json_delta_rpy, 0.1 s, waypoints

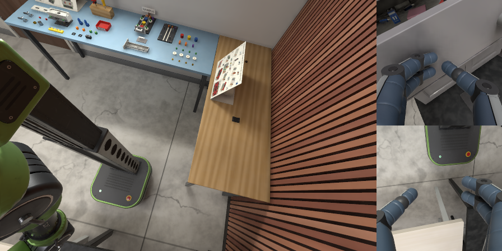R 116 -260 166, -4 16 -99, -3 99 16, 62, tips 0 -40 145, 12 39 146, -12 39 146. L 641 150 456, 37 84 -39, 80 -50 -33, 6, tips 0 12 145, 12 -11 147, -12 -12 147. Base. Camera 24 485 1069, -41 1 -91, -23 97 11

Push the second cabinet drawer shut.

{"right": {"position": {"x": 0.0, "y": 0.3, "z": 0.1}, "rotation": {"roll": -0.1, "pitch": 0.2, "yaw": -0.4}, "grip": 0.50, "thumb": {"thumb_x": 0.0, "thumb_y": -0.9, "thumb_z": 0.0}, "index": {"index_x": 0.0, "index_y": -0.6, "index_z": 0.2}, "middle": {"middle_x": 0.0, "middle_y": 1.2, "middle_z": -0.1}}, "left": {"position": {"x": 3.3, "y": 72.7, "z": 0.0}, "rotation": {"roll": -0.3, "pitch": -0.4, "yaw": 0.4}, "grip": 0.06, "thumb": {"thumb_x": 0.0, "thumb_y": 0.1, "thumb_z": -0.4}, "index": {"index_x": 0.0, "index_y": -4.7, "index_z": 0.9}, "middle": {"middle_x": 0.0, "middle_y": 0.1, "middle_z": 0.0}}, "base": {"forward": -0.4, "left": 0.1, "turn_left": 0.0}}
